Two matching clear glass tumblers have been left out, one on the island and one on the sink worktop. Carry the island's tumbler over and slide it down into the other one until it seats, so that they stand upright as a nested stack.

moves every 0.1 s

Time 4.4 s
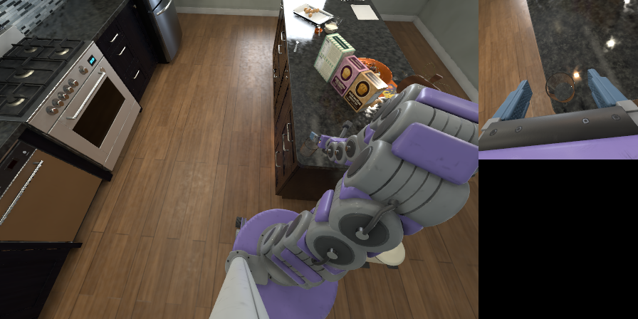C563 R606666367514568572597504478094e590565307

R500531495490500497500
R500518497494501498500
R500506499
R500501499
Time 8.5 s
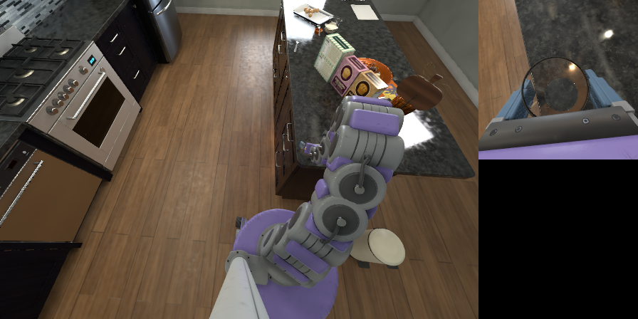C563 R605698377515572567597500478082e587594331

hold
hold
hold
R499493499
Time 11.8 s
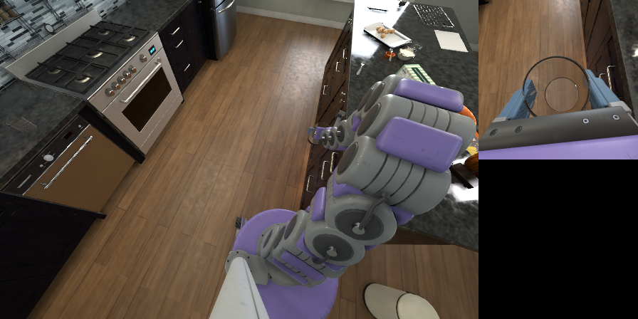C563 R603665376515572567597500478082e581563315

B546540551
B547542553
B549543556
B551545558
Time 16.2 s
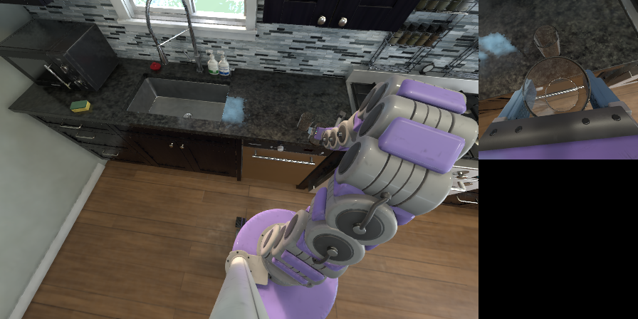C563 R604665376515572567597500478082e584563314

R500499510
R501499520499501497500
R502499528499502496500
R502499538499503495500e467511535
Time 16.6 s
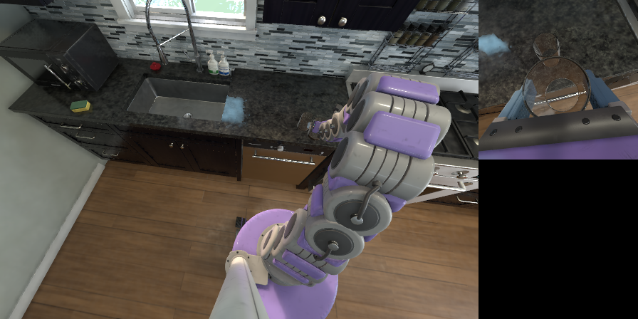C563 R605665386519573566597496476082e580565321

R502499544499503494500e460516539
R500503546498503493500e463521537
R500503546499503493500
R500504540500503494500
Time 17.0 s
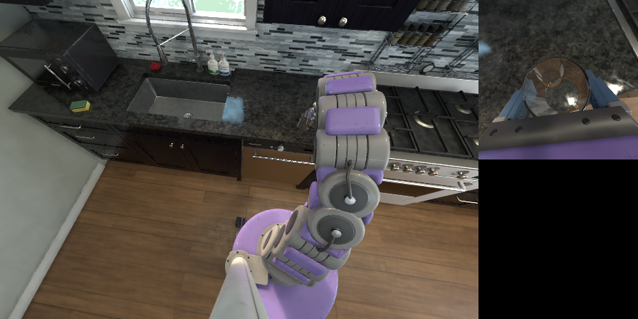C563 R606668406528573562595487472082e568573336

R500504532500502495500
R500503521
R500502513500501498500
R501500504
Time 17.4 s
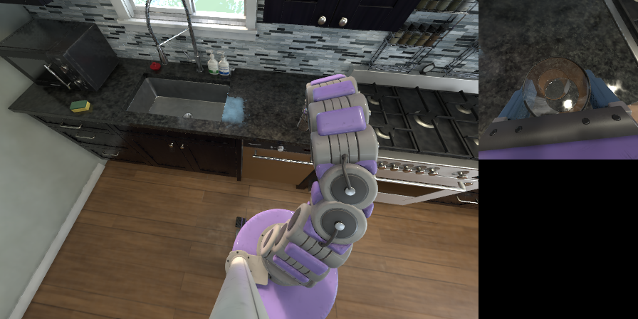C563 R606670415533572561594482471082e565580342

R500497501501500499500
hold
hold
hold
R499498501
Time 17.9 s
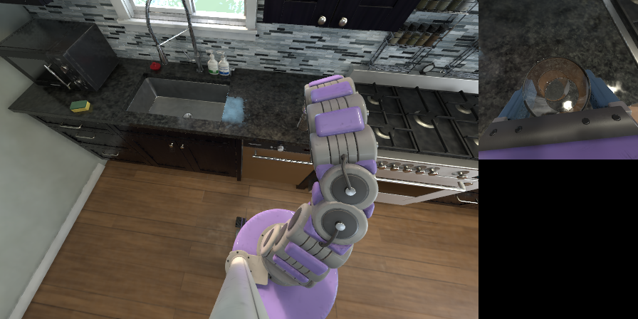C563 R606670415533572561594482471082e564580342

R499498503
R499499505
R499499504
R499499503
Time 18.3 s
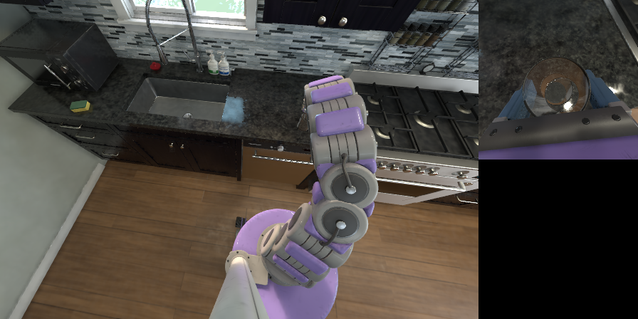C563 R606670418533572562594482471082e564581343

R499500503
R499500503
R499500504
R499499504
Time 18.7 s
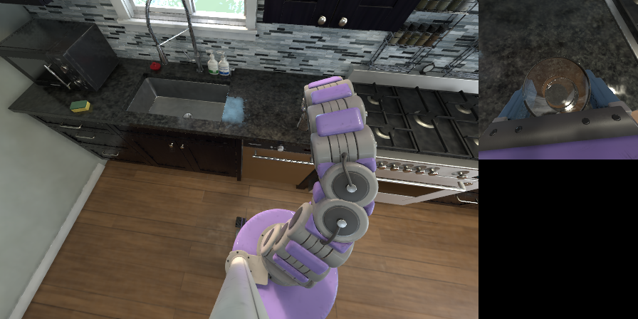C563 R606671420533572561594482471082e565583344

R499499504
R499498504
R499499504
R499500502
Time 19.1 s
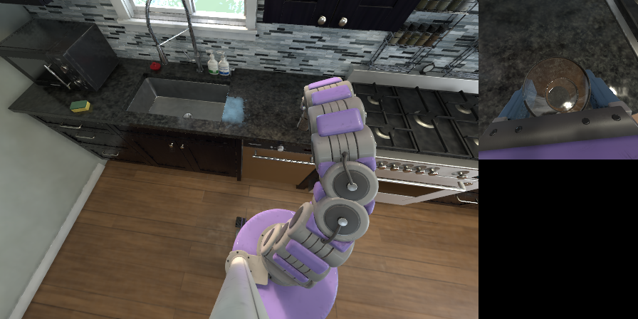C563 R606672422533572561594482470082e566584345

R499502500
R499503499
R499503499
R499502499501500502500
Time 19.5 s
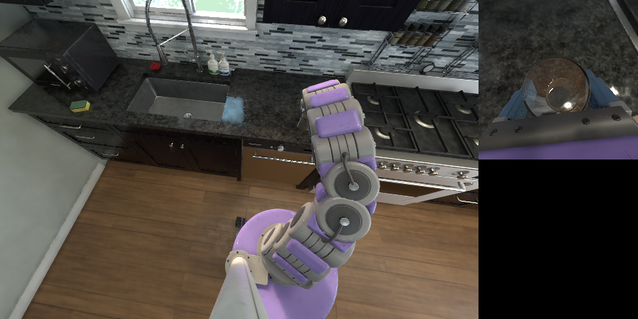C563 R605674423533572561594483470082e565586345

R498502499501500503500
R498501499501500503500
R499501498501499503500
R500501498500500503500
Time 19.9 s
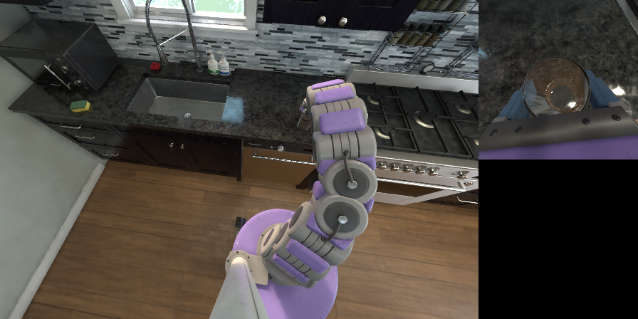C563 R605676423529572563595488471082e568586346

R501501498500500502500
R500500499
R499500499500500501500
R500500499501500502500
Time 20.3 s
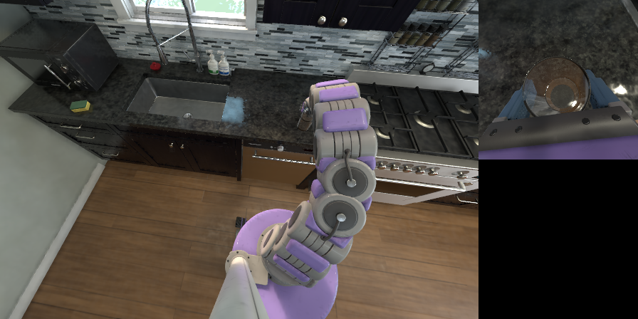C563 R605677423527573563595490471082e570586347

R500501498501500502500
R500501498501500503500e507502501
R500500499501500504500e507503500
R501500499502500504500e509503500
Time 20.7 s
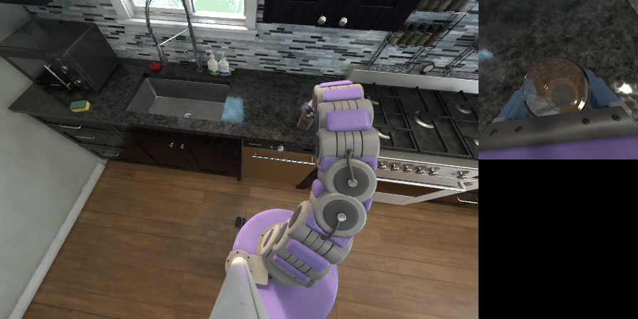C563 R606678422524573564595494470082e573586346

R501500498502500504500
R501501497501500504500
R501501498501500503500
R501501498
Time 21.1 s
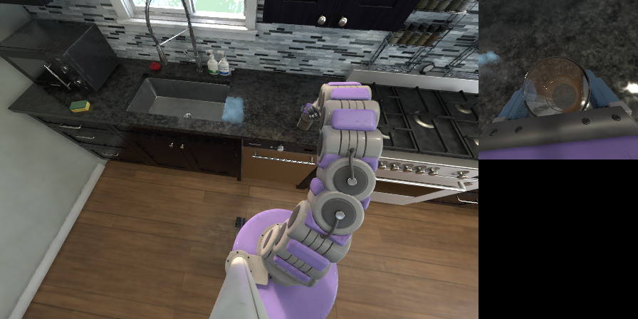C563 R607679422521573565595500470082e577586346

R500500498
R499501498
hold
R498497499
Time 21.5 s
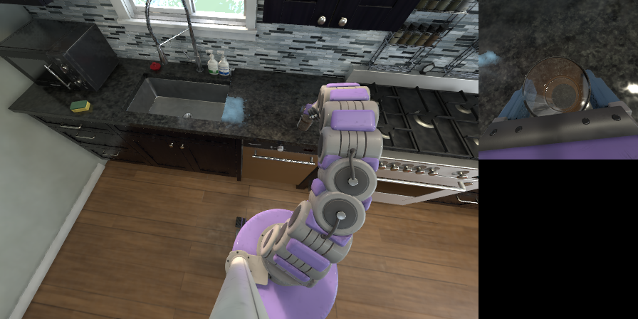C563 R607680422521573565595500470082e577587346

hold
hold
hold
hold
hold
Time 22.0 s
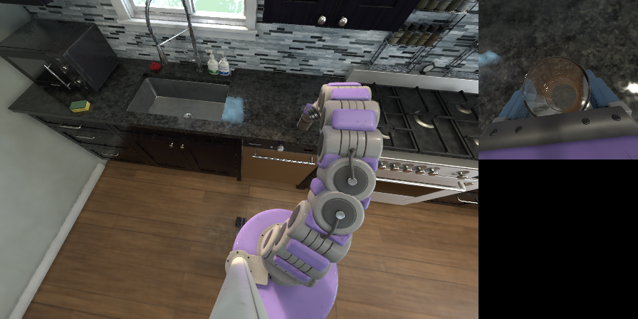C563 R607679422520573565595500470082e578587346

R499498498
R499499498
R499500499
R499501499
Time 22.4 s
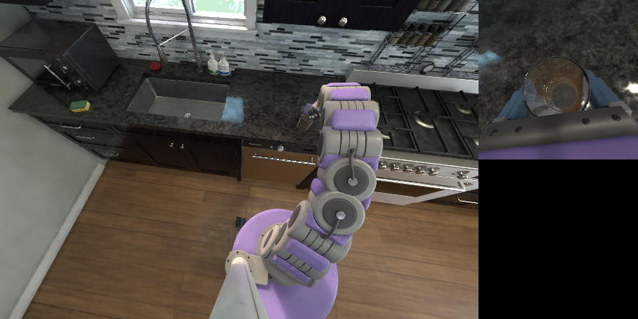C563 R607680422521573565595500470082e577587346

R499501499
R500502499
R500503499
R499504499
